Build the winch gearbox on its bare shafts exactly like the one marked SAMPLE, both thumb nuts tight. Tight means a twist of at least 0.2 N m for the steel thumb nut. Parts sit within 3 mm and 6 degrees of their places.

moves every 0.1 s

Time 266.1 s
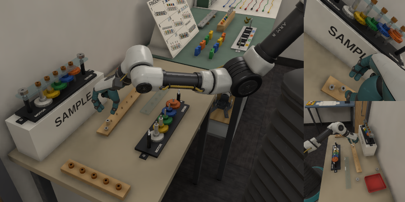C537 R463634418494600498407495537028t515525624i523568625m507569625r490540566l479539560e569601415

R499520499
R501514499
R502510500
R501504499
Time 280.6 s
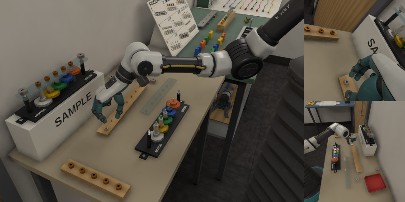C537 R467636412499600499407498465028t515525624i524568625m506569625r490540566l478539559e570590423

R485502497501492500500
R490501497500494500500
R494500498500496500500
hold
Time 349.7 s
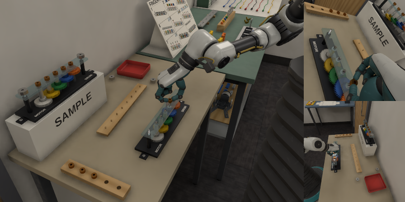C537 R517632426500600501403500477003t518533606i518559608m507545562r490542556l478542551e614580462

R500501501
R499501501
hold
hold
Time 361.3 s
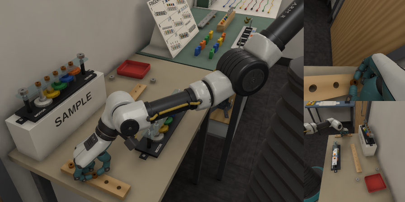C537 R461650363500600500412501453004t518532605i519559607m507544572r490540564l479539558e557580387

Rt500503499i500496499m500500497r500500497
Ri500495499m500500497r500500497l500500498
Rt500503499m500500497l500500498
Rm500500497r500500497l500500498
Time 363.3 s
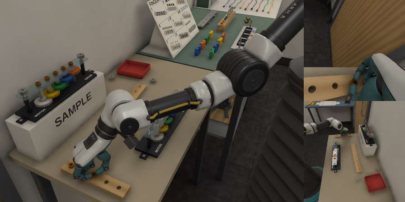C537 R461648363500600500412500452003t518533606i518559608m507545563r490542556l478542551e557580387

R501473499
R502470499
R504467502500501500500t499502499i501495497r500501500
R507465506500502500500
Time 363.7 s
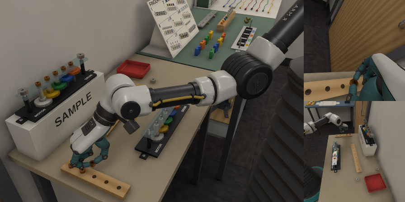C537 R462635363500600500412500453003t518533606i518559608m507545563r490542556l478542551e560582387

R515470515500503500500
R522477524500504500500
R529487532500505499500
R531494535500505499500
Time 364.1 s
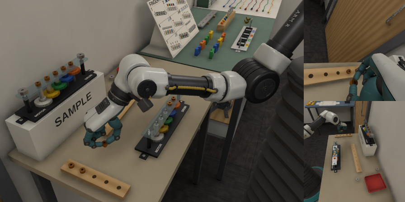C537 R471628374500600500409500459003t518533606i518559608m507545563r490543556l478542551e569590393

R534500537500505499500
R535501538501505500500
R536500537501505500500
R535499536500505499500
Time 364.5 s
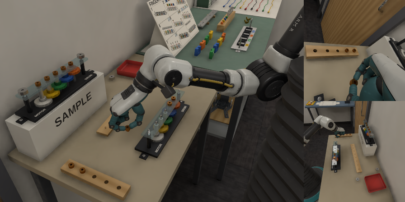C537 R485628389500600501406500466003t518533606i518559608m507545563r490543556l478542551e582597405

R534498536500505499500
R533498536500504499500
R532498534500504500500
R530498533500505500500
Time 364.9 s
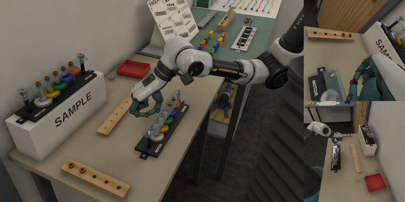C537 R499628404500600500404500472003t518533606i518559608m507545563r490543556l478542551e596599423

R528498530500504499500
R525498528500504499500
R522498525
R519500521
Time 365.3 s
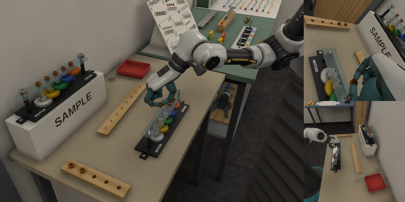C537 R509627416500600500403500476003t518533606i518559608m507545563r490543556l478542551e606593443

R514506514
R509511508
R504511502
R501507499
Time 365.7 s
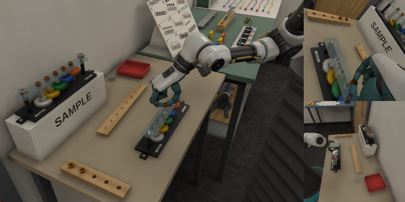C537 R512632419501600500403501476003t518533606i518559608m507545563r490543556l478542551e611590450

R500503499
R500501499
hold
R500499499
hold
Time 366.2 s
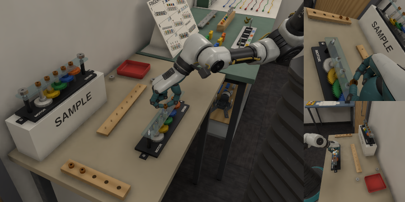C537 R512632419501600500403501476003t518533606i518559608m507545563r490543556l478542551e611590449

hold
hold
R499499498
hold
hold
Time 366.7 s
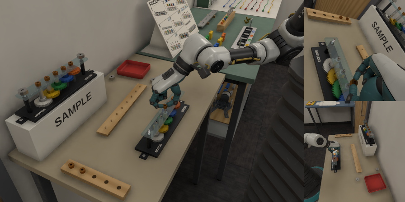C537 R512632419501600500403501476003t518533606i518559608m507545563r490543556l478542551e611590449

hold
R500499499
R501500500
Rt499502499i501494496
R501501499
R500501499
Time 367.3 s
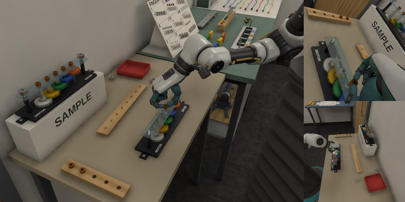C537 R512633419501600500403501476003t517533606i518558607m507545563r490543556l478542551e612590449

R500502499
R500502499
R500502498
R500502498
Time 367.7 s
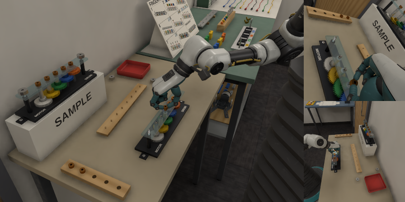C537 R512634419501600500403501476003t517533606i518559607m507545563r490543556l478542551e612591448

R501502499
R501502499
R500502499
R500502499
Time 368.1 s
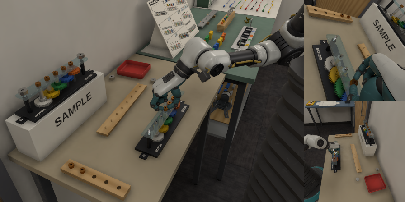C537 R512636419501600500403501476003t517533606i518559607m507545563r490543556l478542551e612591447

R500502499
R500502499
hold
R500499499
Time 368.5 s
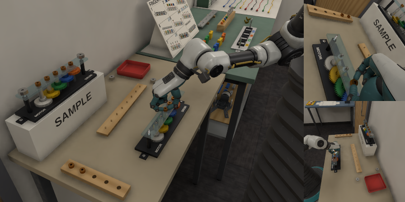C537 R512636419500600500403500476003t517533606i518559607m507545563r490543556l478542551e612591447

hold
hold
hold
hold
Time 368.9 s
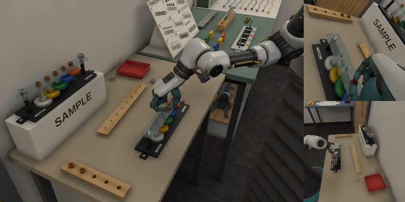C537 R512636419501600500403501476003t517533606i518559607m507545563r490543556l478542551e612591447

hold
Rt500502499i501496498
Rt500501500i500498500
Rt500499500i500501500
Rt500497500i500503500
